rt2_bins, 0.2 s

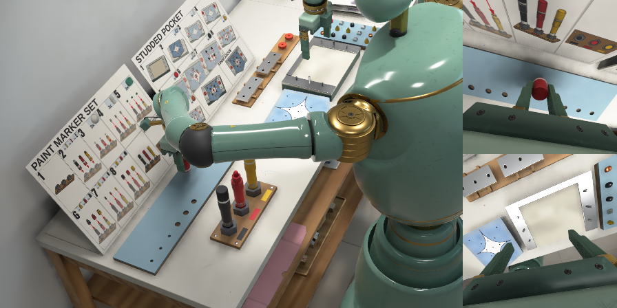R 466 -242 143, 0 0 -100, 0 -100 0, 110. L 568 283 60, 0 0 -100, 17 -99 0, 28. Base. Camera -441 1212 1379, 48 -54 -69, -81 -58 -11

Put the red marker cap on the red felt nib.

0 128 128 128 128 128 128 0 128 128 154 128 128 128 255 128 128 128
